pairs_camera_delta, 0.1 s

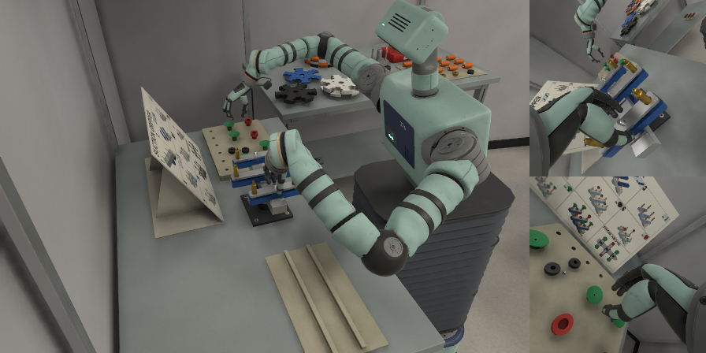R -97 -216 1436, 3 81 58, -95 20 -23, 27, tips 13 20 104, 18 60 106, 3 59 105. L 28 23 1047, 0 79 61, 33 57 -75, 36, tips 13 -15 104, 18 -63 105, 3 -63 105. Base. Camera 750, -3 -81 -58

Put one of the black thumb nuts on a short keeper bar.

R: position x=+0 y=+0 z=+0 grip=-1 thumb thumb_x=+0 thumb_y=+0 thumb_z=+0 middle middle_x=+0 middle_y=+0 middle_z=+0 | L: position x=-1 y=-10 z=-8 grip=+1 thumb thumb_x=+0 thumb_y=+0 thumb_z=+0 index index_x=+0 index_y=+0 index_z=+0 middle middle_x=+0 middle_y=+0 middle_z=+0 | base forward=+0 left=+0 turn_left=+0.0
